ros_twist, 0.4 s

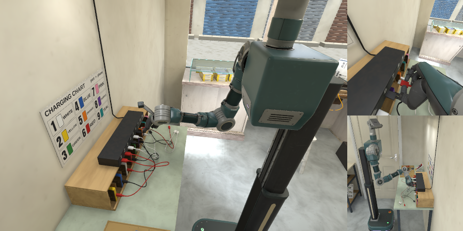R 513 -196 125, 51 3 -86, -1 -100 -5, 4, tips 19 32 106, 18 60 107, 7 44 65, -10 42 58, -22 41 52. Base. Camera 286 590 731, 8 -84 -54, -99 -12 3

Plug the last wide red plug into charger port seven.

twist: {linear: {x: 0.025, y: -0.007, z: -0.001}, angular: {x: 0.03, y: 0.01, z: 0.00}}
gripper: {position: 0.000}
thumb: {thumb_x: 0.002, thumb_y: 0.005, thumb_z: -0.001}
index: {index_x: 0.002, index_y: -0.007, index_z: -0.003}
middle: {middle_x: 0.000, middle_y: 0.003, middle_z: -0.002}
ring: {ring_x: -0.002, ring_y: 0.003, ring_z: -0.002}
little: {little_x: 0.000, little_y: 0.000, little_z: 0.000}
cmd_vel: {linear: {x: 0.000, y: 0.000}, angular: {z: 0.000}}
